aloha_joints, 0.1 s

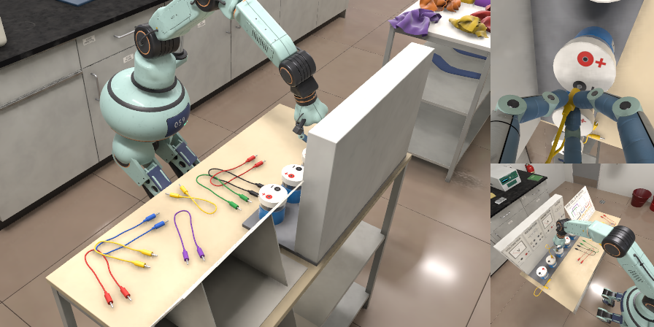R joints 18 35 70 -157 -54 0, 626 -128 136, 28 20 -94, -86 50 -15, 8, tips 0 -13 144, 9 5 143, -11 7 144. Torso joints 205. Base. Camera 1004 -1303 984, -37 70 -61, 88 48 2
[0.306, 0.614, 1.229, -2.735, -0.949, -0.004, 0.06, 0.000, -0.013, 0.144, 0.009, 0.005, 0.143, -0.011, 0.007, 0.144, 0.205, 0.000, 0.000, 0.000]

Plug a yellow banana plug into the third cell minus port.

[0.304, 0.618, 1.229, -2.734, -0.944, -0.004, 0.00, 0.000, -0.004, 0.139, -0.003, -0.002, 0.135, 0.002, -0.002, 0.136, 0.205, 0.000, 0.000, 0.000]
